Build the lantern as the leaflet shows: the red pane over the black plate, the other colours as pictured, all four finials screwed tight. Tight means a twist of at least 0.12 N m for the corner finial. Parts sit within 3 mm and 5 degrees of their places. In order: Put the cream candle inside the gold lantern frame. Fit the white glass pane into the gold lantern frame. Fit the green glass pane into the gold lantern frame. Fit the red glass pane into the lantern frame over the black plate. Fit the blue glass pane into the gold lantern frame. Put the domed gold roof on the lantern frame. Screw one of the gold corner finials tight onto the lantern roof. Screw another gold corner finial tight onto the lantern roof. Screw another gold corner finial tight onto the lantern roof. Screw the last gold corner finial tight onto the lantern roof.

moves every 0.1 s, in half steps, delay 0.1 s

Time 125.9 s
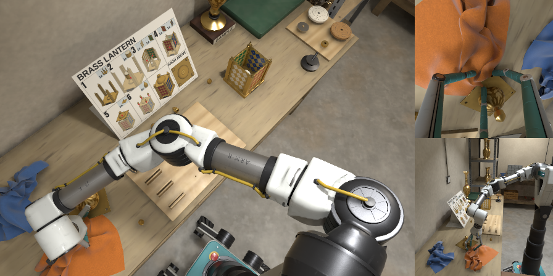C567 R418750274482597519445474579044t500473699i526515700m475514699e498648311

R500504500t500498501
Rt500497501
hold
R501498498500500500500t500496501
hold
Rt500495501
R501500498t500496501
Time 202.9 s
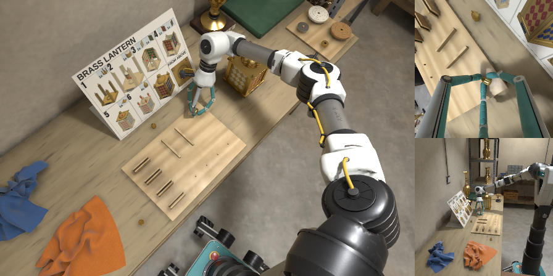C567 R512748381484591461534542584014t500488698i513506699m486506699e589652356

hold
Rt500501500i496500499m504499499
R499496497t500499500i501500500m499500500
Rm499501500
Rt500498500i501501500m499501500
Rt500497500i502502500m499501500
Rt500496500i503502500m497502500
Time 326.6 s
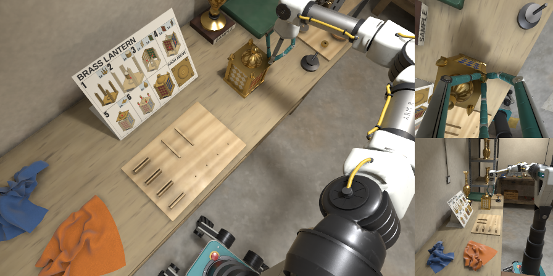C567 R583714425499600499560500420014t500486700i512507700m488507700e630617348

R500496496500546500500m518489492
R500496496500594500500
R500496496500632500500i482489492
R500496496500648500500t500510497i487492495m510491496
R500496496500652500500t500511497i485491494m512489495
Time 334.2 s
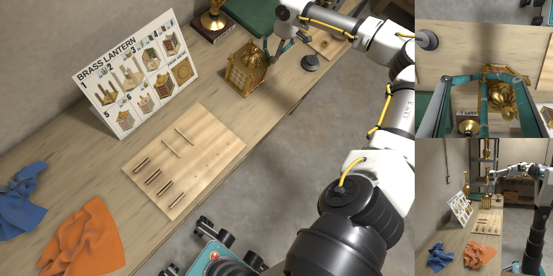C567 R583715425500600499401500489013t500487699i511506700m489507699e630617348

R502496496500654500500
R502496496499652502500
R502496496500652500500t500513495i480491492m516487492
R502496496500652500500
R502496496498654499500
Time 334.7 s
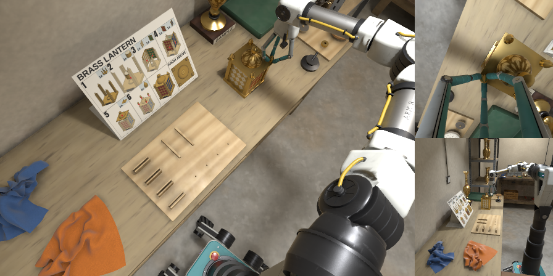C567 R582715425500600500447500585013t500487699i511507700m488507699e630616348

R502496496500654500500
R502496496500654500500
R502496496500652500500
R502496496500652500500
R502496496500654500500
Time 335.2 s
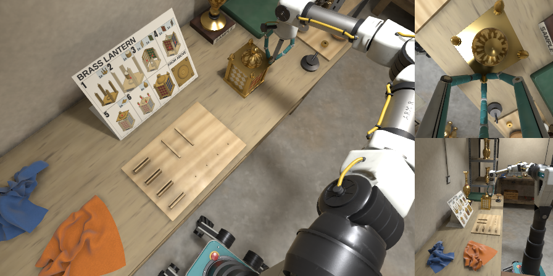C567 R582715425500600500553500585013t500487699i511507700m488507699e630616348

R503496495500654500500
R503496495499654502500i480492492m517488493
R501496494499652502500
R501496494497652501500
R501496494498632499500t500508498i489496496m510493496
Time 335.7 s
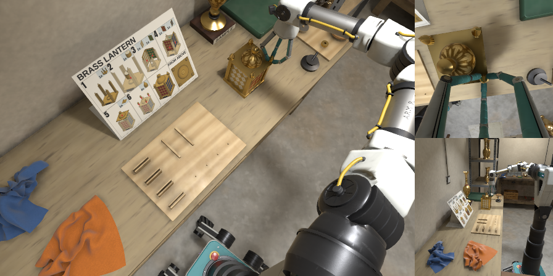C567 R583715425499600500599501489013t500487699i511507700m488507699e630616348

R501496494498590499500t500501500i499500500m501499500
Rt500499500i501500500m499500500
R500496496t500499500i501501500m498501500
R500496496502480501500t500499499i501502499
R499496497502432501500t500498500m497501500
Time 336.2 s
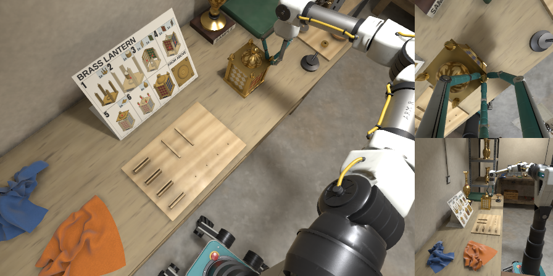C567 R583715425499600499589500454019t500484699i514508700m487508699e630616348

R500496496502388501500t500495500i505503500m496502500
R500496496502362501500i504502500
R499496497502354501500t500498500
R501496498503350499500m499501500
R501496498503350499500
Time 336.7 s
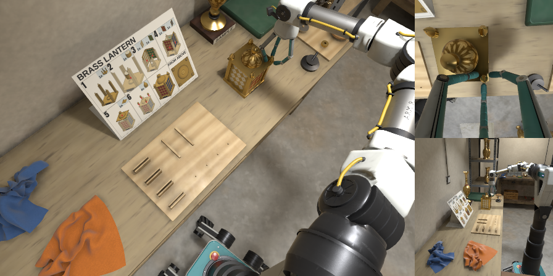C567 R583715425499600500590501544028t500479699i518510699m483510699e630616348

R502496496501348498500
R500496496500348500500
R500496496500348500500
R500498496502350501500
R500498496502350501500
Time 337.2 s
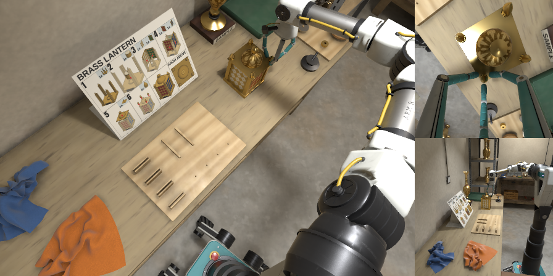C567 R583715425499600500501500600028t500479699i518510699m482510699e630616348

R502496496502350501500
R502496496500348500500
R501496498501348498500
R500498496501348498500
R499496497502350501500
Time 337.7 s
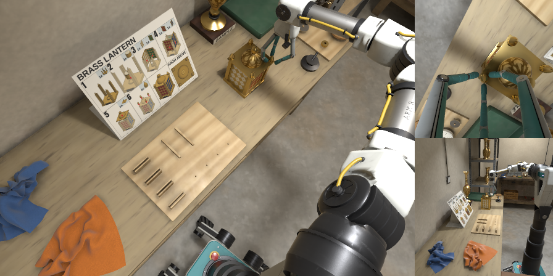C567 R583715425500600500411500546028t500479699i518510699m482510699e630616348

R500496496502350501500
R501496498502350501500
R500496496502348501500
R500496496502348501500
R500496496503350499500
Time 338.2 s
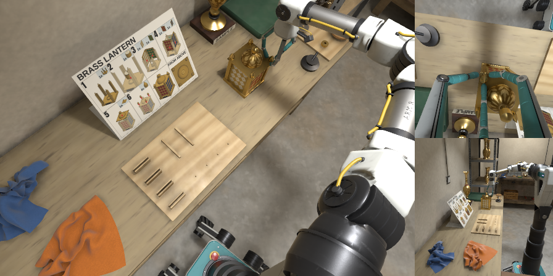C567 R583715425499600499419499441028t500479699i518510699m482510699e630616348

R500496496503370499500t500505500i496497500m504497500
R499496497501414498500
R501496498500456500500t500505500i496498500m504497500
Rt500505500i496498500m504498500
Rt500500499i496498500m504498500
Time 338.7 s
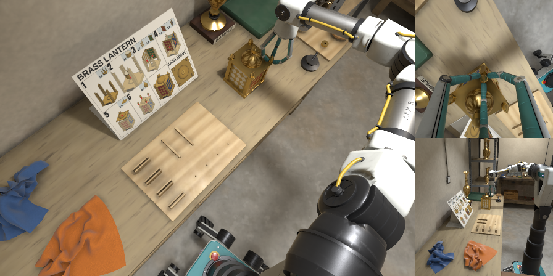C567 R583714425499600499468499405017t500485700i513507700m487507700e630616348

Rt500499500i496497500m501500500
Rt500506498i495497497m506496497
Rt500512497i488493495m513493495
R500498496500504500500t500514495i484491493m517491493
R500496496500542500500t500518493i478488490m523488490
R500496496500588500500m524487490
R500496496500626500500i478488490m523486489
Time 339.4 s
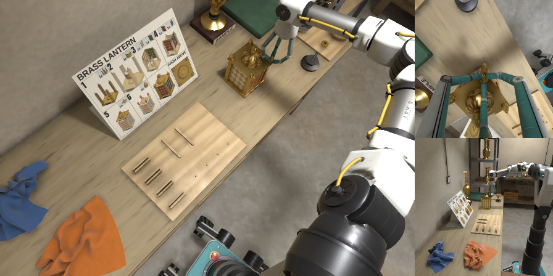C567 R583715425499600499457499410013t500487698i511505699m489508699e630616348

R500496496500640500500i476490490
R500496496500644500500t500519493i473489488m525483488
R500496496500646500500t500522492i469488486m527481486
R500496496498646499500t500525490i466486484m530479484
R500496496498646499500i466487484
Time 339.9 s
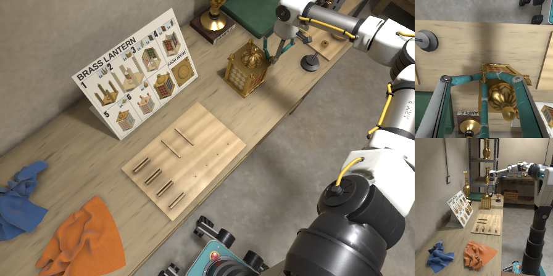C567 R583715425500600500401500490012t500488698i512504699m489508699e630616348

R499496497500646500500t500524490
R499496497500640500500m530478483
R500496496500604500500
hold
Ri466488484
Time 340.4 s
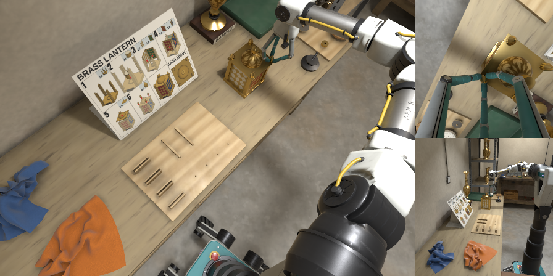C567 R583715425500600500434500575012t500488698i511505699m489508699e630616348

hold
hold
R501496498500502500500
R501496498500520500500i465488484m530478484
R501496498500542500500
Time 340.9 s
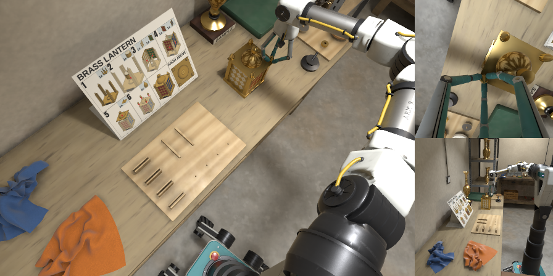C567 R583715425500600499437500578012t500488698i511505699m489508699e630616348

R501496498500560500500
R501496498500566500500
R502496496500562500500i465489484
R502496496500554500500
R502496496500548500500
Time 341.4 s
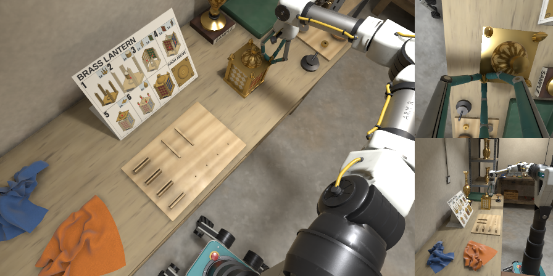C567 R582715425500600499474501597012t500488698i511506699m489507699e630616348

R502496496500544500500
R502496496500544500500
R502496496500544500500
R502496496500544500500
R504496497500544500500
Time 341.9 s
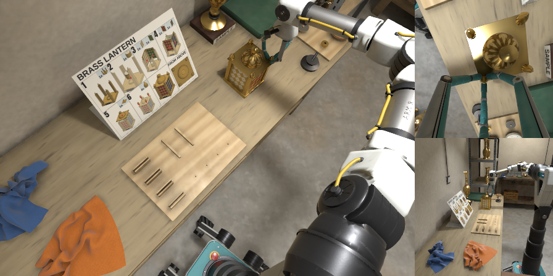C567 R582715425499600499507501600012t500488698i511506699m488507699e630616348

R504496497500544500500
R504496497500544500500i465489484
R502496496500544500500
R502494496500544500500
R502494496500544500500
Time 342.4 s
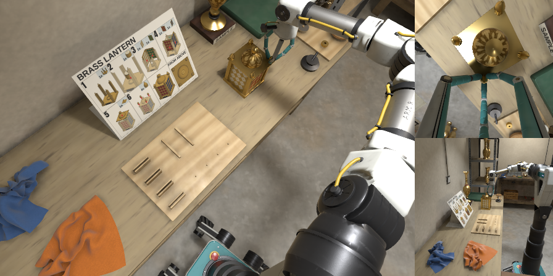C567 R582715425499600500538501592012t500488698i511506699m489507699e630616348

R504496497500544500500t500523491i464490484m531479483
R504496497500544500500
R502496496500544500500i465492484
R502494496500536500500
R502494496500528500500i463494484m530476483
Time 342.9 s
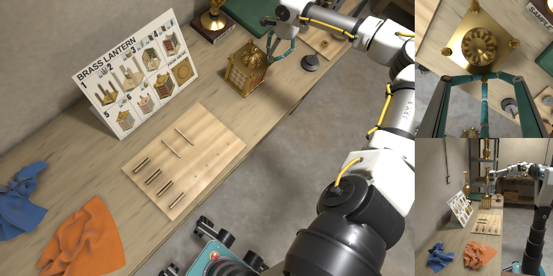C567 R582715425499600500565501576012t500489698i512505699m490509699e630616348

R504494497500520500500
R504496497500516500500m528475483
R504496497500514500500
R502496496500514500500i462496484m528474483
R502494496501516498500
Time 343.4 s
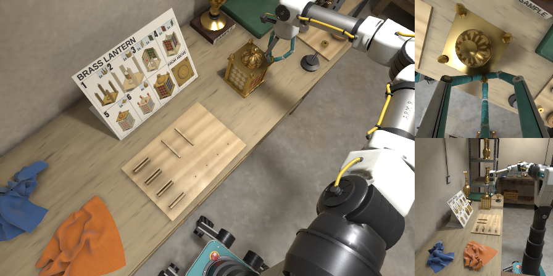C567 R582715425499600500575501566012t500489698i512505699m490510699e630616348

R502496496500500500500
Rt501522491i461497484m527473483
hold
hold
hold
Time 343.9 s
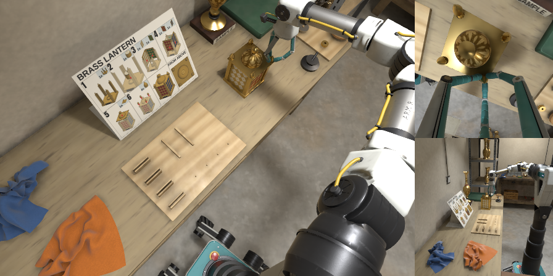C567 R582715425499600499576501565012t500489698i511505699m490509699e630616348

R502496496500498500500t501522491i461498483m527472483
R502496496500490500500
R502496496500480500500t501517494i472493489m522481489
R503496495500480500500t500506498i490499497m508493497
R502496496500486500500t500499500i501500500m500501500
Rt500499500i501501500m499501500
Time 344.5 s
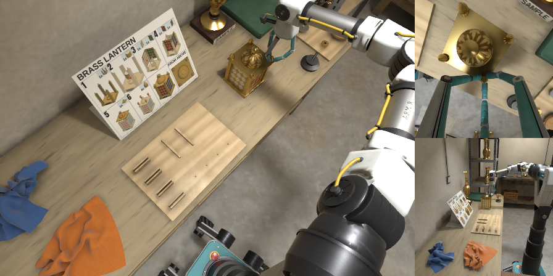C567 R582715425499600499569501572014t500488698i512505699m489509699e630616348

R500498496t500499500i501501500m499501500
Rt500499500i501501500m498501500
Rt500495500i505504500m495502500
Rt500493500i505504500m495501500
Rt500495501i503503500m496500500
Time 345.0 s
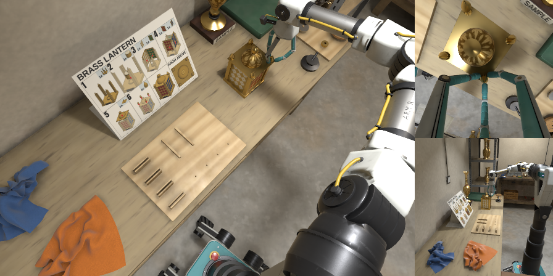C567 R582715425499600499568501573027t500481699i518509699m484512699e630617348

R500494496i501502500
R500480496i500501500
R500460496m499500500
R499436497
R502418496t500498500i501501500m498501500
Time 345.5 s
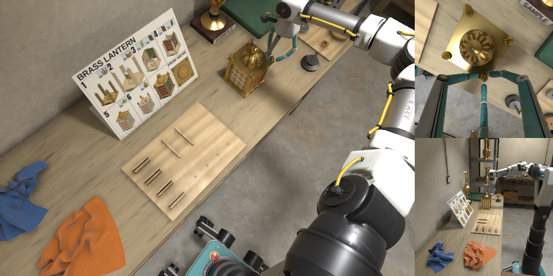C567 R582710425499600499568501573030t500479700i519511699m481511700e630614348

R502402496t500492500i506504500m493503500
R502392496t500487500i511506500m489506500
R500398496t500484500i514508500m486508500
R500418496t500484500i515509500m486509500
R500448496t500484500i515509500m485509500
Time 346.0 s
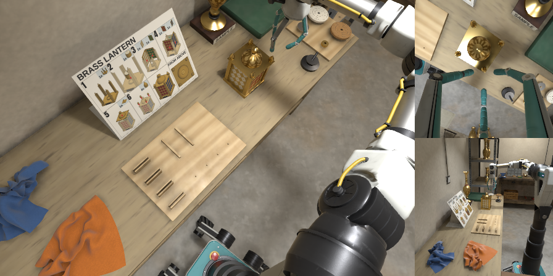C567 R582690425499600499568501573067t500459700i534520700m465520700e632608346

Rt500488500i511506500
R502490496t500494500
Ri502501500
hold
R500496496
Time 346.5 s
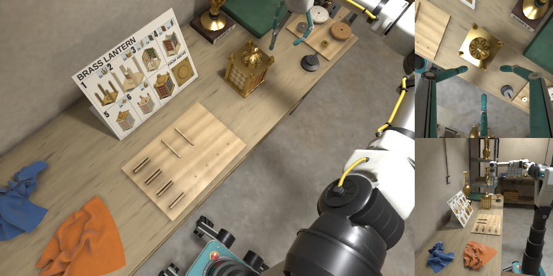C567 R582687425499600499568501573091t500448700i545526700m456526700e632608346

hold
hold
hold
hold
hold
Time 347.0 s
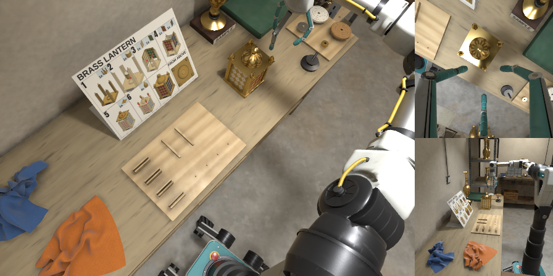C567 R582687425499600499568501573091t500448700i545526700m456526700e632608346

done
